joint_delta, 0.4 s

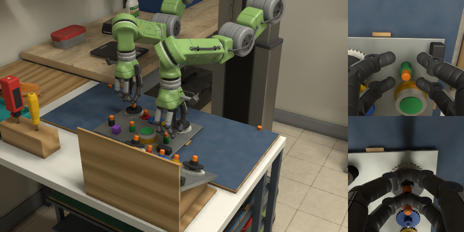R joints -14 8 31 75 120 148 -53, 519 -88 79, 0 0 -100, -99 -11 -1, 0, tips 18 -5 146, 18 6 147, -18 6 146, -18 -4 146. L joints -5 15 39 51 131 132 -36, 582 151 76, 0 0 -100, 99 11 0, 26, tips 19 21 147, 18 -21 147, -18 -21 146, -18 22 146. Torso joints 793. Base. Camera 1470 883 793, -67 -54 -50, -63 78 -1

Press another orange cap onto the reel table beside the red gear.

R500502491501507489509500t500511494i500482491m500484493r500515493 L500504498497501499501500t500500500i500501500m500500500r500501500 B500500500
